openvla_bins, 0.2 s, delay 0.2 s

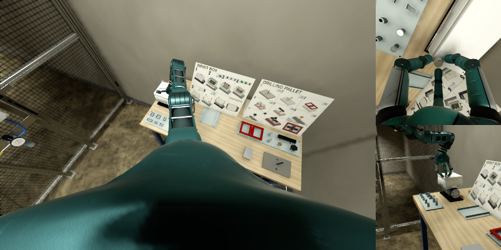R -86 -183 847, -4 21 98, 31 -93 21, 30, tips 0 -23 152, 20 12 153, -20 11 152. Base. Camera 853, 0 -45 -89

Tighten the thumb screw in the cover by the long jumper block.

128 128 129 127 111 42 51 128 128 128 128 128 128 128 128 128 128 128 128
